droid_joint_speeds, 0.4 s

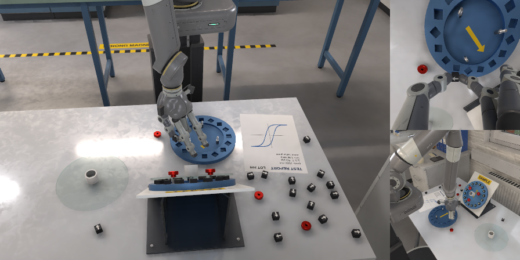R joints 24 48 8 140 25 -13 -76, 363 -78 808, 5 1 -100, 79 61 5, 12, tips 0 -18 176, 30 107 171, 0 18 178, -30 107 171. Torso joints 860. Base. Camera 1176 -184 1600, -71 15 -69, 20 98 1

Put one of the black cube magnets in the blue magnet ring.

[-0.05, 0.15, 0.03, -0.04, 0.07, -0.15, 0.11, 1.00, 0.000, 0.000, 0.000, 0.000, 0.000, 0.000, 0.000, 0.000, 0.000, 0.000, 0.000, 0.000, 0.000, 0.000, 0.000, 0.000]
